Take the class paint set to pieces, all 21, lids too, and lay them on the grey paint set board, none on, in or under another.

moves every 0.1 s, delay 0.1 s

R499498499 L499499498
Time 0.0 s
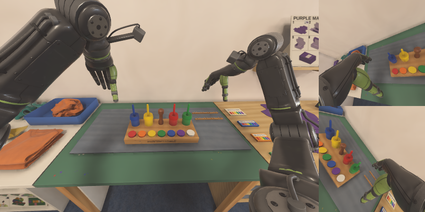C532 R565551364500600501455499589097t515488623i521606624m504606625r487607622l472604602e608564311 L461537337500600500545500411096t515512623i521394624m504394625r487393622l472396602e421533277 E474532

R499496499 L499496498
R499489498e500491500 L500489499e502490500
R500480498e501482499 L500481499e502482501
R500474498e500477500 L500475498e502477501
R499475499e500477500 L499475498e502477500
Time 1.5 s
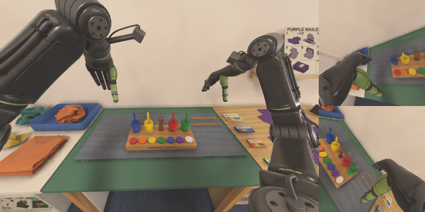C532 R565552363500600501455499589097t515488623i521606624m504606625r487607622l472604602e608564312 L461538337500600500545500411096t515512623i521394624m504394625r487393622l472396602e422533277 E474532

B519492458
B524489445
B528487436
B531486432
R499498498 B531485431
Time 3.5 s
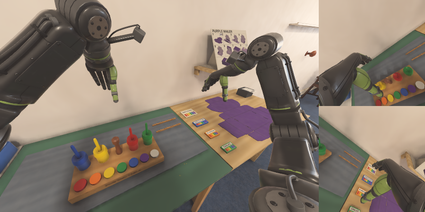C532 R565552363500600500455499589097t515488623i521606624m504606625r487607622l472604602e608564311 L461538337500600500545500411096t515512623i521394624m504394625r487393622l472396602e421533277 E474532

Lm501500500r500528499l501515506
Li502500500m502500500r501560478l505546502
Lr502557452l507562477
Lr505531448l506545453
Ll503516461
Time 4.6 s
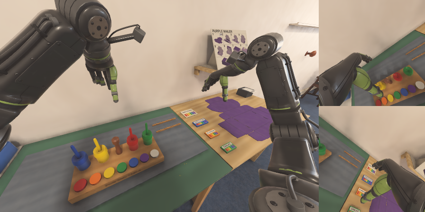C532 R565552363500600500455499589097t515488623i522605624m504606625r487603622l472604603e608564311 L461538337500600500545500411096t515512623i523394624m506394625r490460566l479461560e421533277 E474532

Rr502443452l507438477
Rr505469448l506455454
Rr502494470l504484459
Rr500500493
Rr500500498l501500497
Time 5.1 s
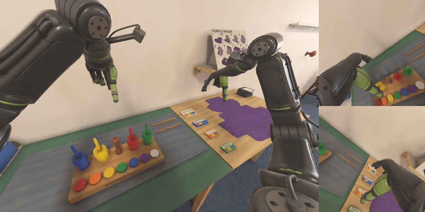C532 R565552363500600500455499589097t515488623i523606624m506606625r490540568l478539563e608564311 L461538337500600500545500411096t515512623i523394624m506394625r490460566l479461560e421533277 E474532

Rr500500498l501500498 E506503
E527513
E556528
Rl500500499 E582541
E590545
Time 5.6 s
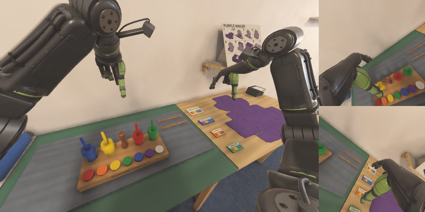C536 R583550354500600501468499595097t515488623i523606624m506606625r490540566l479539560e618563296 L477536343500600500533500405096t515512623i523394624m506394625r490460566l479461560e429532288 E482536

R499499499 E575538
hold
hold
hold
hold
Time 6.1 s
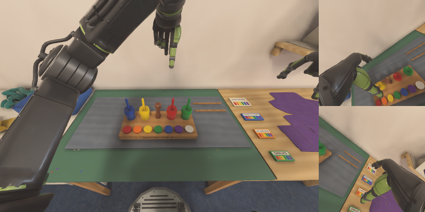C545 R617547326500600501498499600097t515488623i523606624m506606625r490540566l479539560e633559260 L512533347500600500502500400096t515512623i523394624m506394625r490460566l479461560e450529310 E500545

hold
hold
hold
R491504503500500506500t500509501i500488501m500491500e501500495 L488505500500500494500t500491501i500512501m500509500e481506502
R481511508500500513500t500512501i500485501m500488500e503500488 L475512500500500488500t500488501i500515501m500512500e458515503
R470517513500500519500t500514501i501487500m500488500e504503486 L460519501500500481500t500486501i500513500m500512500e436524500
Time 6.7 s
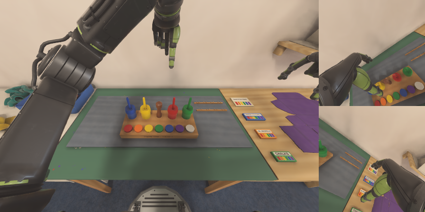C545 R615549327493600500498500600091t515493624i523597626m506601625r490540566l479539560e633559259 L510535348506600500502500400091t515507624i523403626m506399625r490460566l479461560e447529311 E500545

R464522516500500524500t500512500i501489500m500488500 L453523501500500476500t500488500i501511500m500512500e421531491
R461525518500500527500t500513500i500488500m500488500 L449526501499500474500t500487500i501512500m500512500e421544483
R461526519500501527500t500512500i500488500m500488500 L449527501499500473500t500488500i500512500m500512500
R462528518500501528500t500511500i500488500m500488500 L450528501499500473500t500489500i500512500m500512500e439564467
R461528518501500528500t500510500i500495500m500488500 L450527501499500473500t500490500i500505500m500512500
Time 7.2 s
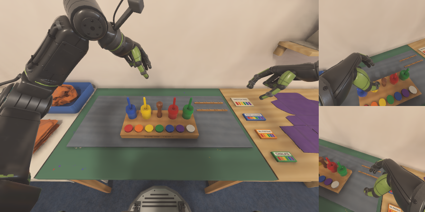C545 R592563337445584499499500600048t515515624i524576625m506579625r490540566l479539560e633572256 L485549349553585501502500400048t515485624i524424625m506421625r490460566l479461560e403557299 E500545

R461529518501500527500t500509500i500495500m500495500 L451528502499500473500t500491500i500505500m500505500
R460528518500501527500t500503500i500496500m500495500 L451528502500501473500t500497500i500504500m500505500
R459529518500501528500t500503500i500497500 L451528501500501473500t500497500
R459530518500500527500t501507499i499496499m500495499r500500499l500500499 L451528502500500473500t500493499i499504499m500505499r500500499l500500499
R460529517500500524500t500502500i500499500m501499500r499500500l500501500 L453530503499500474500t500498500i499500500m500501500r499500500
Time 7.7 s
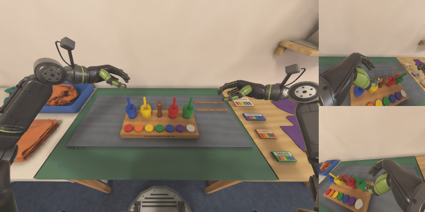C545 R571576347413550499499500600033t515523624i524570625m506571625r490540566l479539560e623592259 L462561350585553501501500400032t515477624i524430625m506429625r490460566l479461560e385576275 E500545

R460527514500501521500l500501500 L457534503499500476500i500499500
R461523509500501515500i500501500l500500501 L470540502500499482500
R464518505500500509500i500501500 L488544500500499489500
R471512501r501500500 L510537499500500495500
R479508499l501500499 L525527498
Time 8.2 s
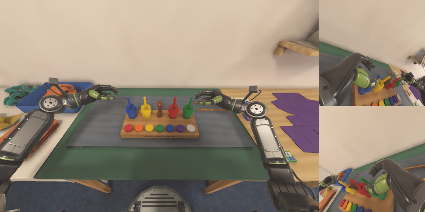C545 R550587352403523498498500600031t515524624i524570625m507570625r490540566l478539560e607611260 L447581351597522502502500400031t515476624i524430625m506430625r490460566l479461559e384592255 E500545

R490503499 L528517498
R497501499 L522510498
L512503499
L504500499
hold
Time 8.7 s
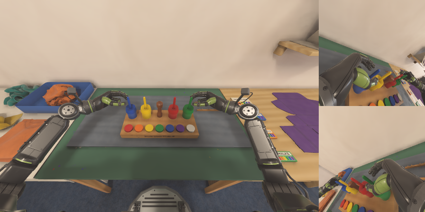C545 R546589352403523498498500600031t515524624i524570625m507570625r491540566l479539559e604613260 L457588351598522502502500400031t515476624i524430625m506430625r490460566l479461559e387598256 E500545

hold
hold
hold
R501498498 L500498498
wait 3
R493496499t500506500i500494500m500494500 L507500501t500494500i500505500m500506500
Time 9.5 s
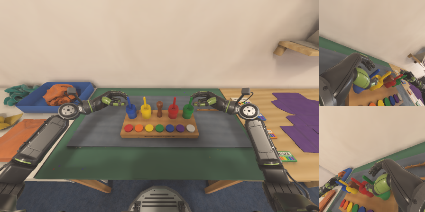C545 R546589352403523498498500600031t515524624i524570625m507570625r491540566l479539559e605613260 L457588351597522502502500400031t515476624i524430625m506430625r490460566l479461559e387598256 E500545

R487493498t500512500i500488500m500488500 L513501503t500488500i500511500m500512500
R490494498t500507500i500493500m500494500 L510500502i500512500
Rt500506499i500498499m499497499r500500499l500500499 Lt500496499i500502500m500502499r500500499
Rt500503500i500497500m500497500r499500500l500500501 Lt500498500i500503500m500502500r501500500
Rt500503499i500497500m500497499l499500500 Lt500497499i500502499m500503499
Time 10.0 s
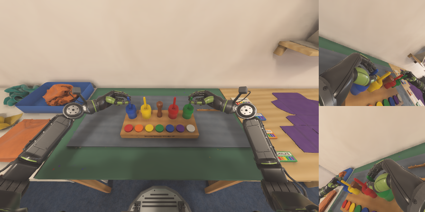C545 R542587352403523498498500600012t515535624i524561625m506561625r490540566l479539559e604613261 L461589352597522502502500400011t515466624i524439626m506440625r490460566l479461559e389599257 E500545

Rt500505498i499496499m500496499r500500497l500500498 L500499499t501493498i499505499m500505499r500500497l500499498
Li499503499l501500497
Rt500506498i500497499m500496499l501501497 Lt501493498l501500497
Rr500500497l501501498 Li500503499r500500497l501499498
Rl501501498 Lt500494498l500500498
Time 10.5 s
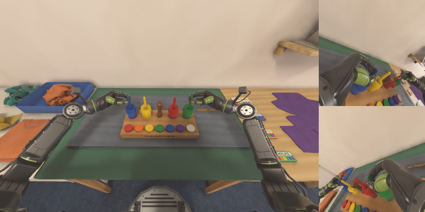C545 R542587352403523498498500600008t515536624i524558625m507559625r490540562l479540556e604613261 L461589352597522502502500400008t515465624i524441625m506442625r490460562l479460556e389599257 E500545

Rr500500497l500500498 Lr500500497l500500498
Rm499497499l500500498
Lr500499498l500499498
R500498499t501507498r500501498l500501498 L500498499t501492498m500504498r500499498
R500490499i499497499m500496498 L500490499i499504499l500499498
R500479499l500501498 L500480499r500499498
R500466499r499501498 L501467499l500499499
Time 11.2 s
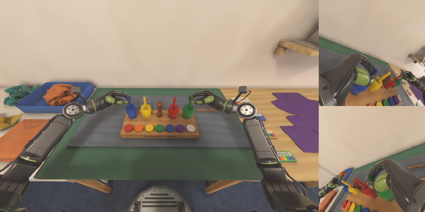C545 R542586352403523498498500600008t515536624i524558625m506559625r490541558l479541553e604612262 L461587352598522502502500400008t515465624i524441625m506442625r490459558l478459552e388598258 E500545

R500456500 L500457499l500499499
R501449500r500501499 L500450498r499499499
R502449498500500499500 L498450498500500502500
R508463495500500492500r500502499 L493464495500500508500
R514482492501500486500 L486483492500500515500
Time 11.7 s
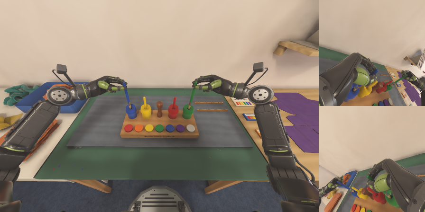C545 R543561351403525498498500600008t516536624i524558625m506558625r490542556l478542551e611599273 L460563352597525502502500400008t515465624i524442625m506442625r490458556l478458551e383585264 E500545

R518497489501500483500 L483498490500500518500
R518507489500500482500 L482507489500501518500
R518511489500500481500 L482512489500501518500
R517512490500499481500 L483513490500500518500
R516513490500499482500 L484513490501500519500
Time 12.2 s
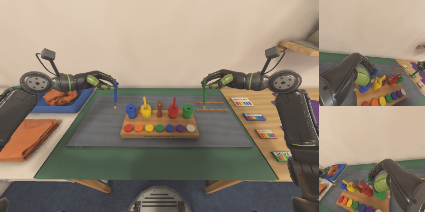C545 R553564347417555499499500600008t516536624i523558625m506558625r490543556l478542551e620589271 L450566347584554501502500400008t515465624i524442625m506442625r490458556l478458551e377575261 E500545

R516514490500500482500 L484513490501500519500
R516515490500500481500 L485515490500500519500
R515516491500499481500 L486517491500501519500
R514518492500499481500 L487518491500501518500
R512520493500500482500 L487519492500500518500
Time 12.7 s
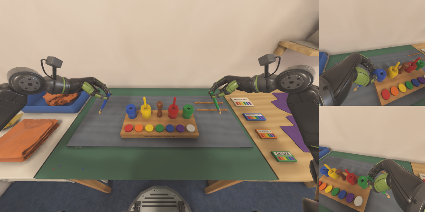C545 R562573343438578499498500600008t516536624i523558625m506558625r490543556l478542551e625583267 L442574342563578501502500400008t515465624i524442625m506442625r490458556l478458551e375570258 E500545

R512521493500500482500 L488520492500500519500
R511523493500500481500t499507498 L489522492500500519500
R510524494500500481500 L490524493500500518500
R510525494500500481500t499504499i500499500m500497499 L490525493500500518500
R510526495500500481500r500499501 L491526494500501519500
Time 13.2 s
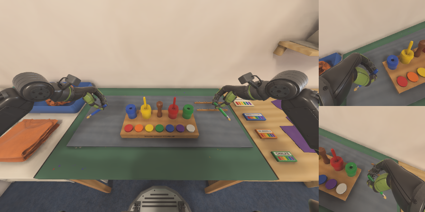C545 R570587340472596500499500600007t515536623i523557625m506558625r490543556l478542551e628579264 L434589338529596501502500400008t515465624i524442625m506442625r490458556l478458551e374569257 E500545

R509527495500500482500l500500501 L491526494500501519500
R509528495500500482500r500499501 L491527494500500518500
R509529495500500481500 L491528493501500518500
R509532495500499482500t499502500r500500501 L492532493501500518500e504507503
R508536495500499483500t499501500m499498499r500500502l501499502 L492536494500500517500
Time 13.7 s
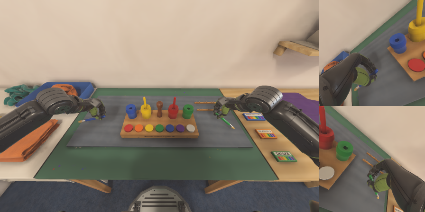C545 R576604338506600500499500600006t516537623i524557625m507559625r490542557l478542552e627581263 L427605335495600500502501400008t515465624i524442625m506442625r490458556l478458551e376572258 E500545

R506539496500500488500 L495538496500500512500
R503538497500500494500t499503499m500497499r500500502 L498538497500500506500
R501529498t499502499 L499529498
R500519499501500499500 L500518499500500501500
R500509499t500504499i500499499 L500508499
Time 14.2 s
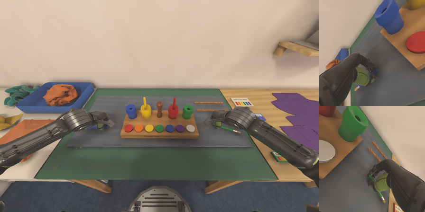C545 R579623337521598500498500600006t515536624i524557625m506557625r490542560l479541554e626587260 L425624334480598500502500400008t515465624i524442625m506442625r490458556l478458551e378579258 E500545

Rt500505499i500498500r500500499
R500499500t500502500i500499500m500499500 Lt500491497i500503499
Rr499500500
Rt500502499m500498499
Rt500504499
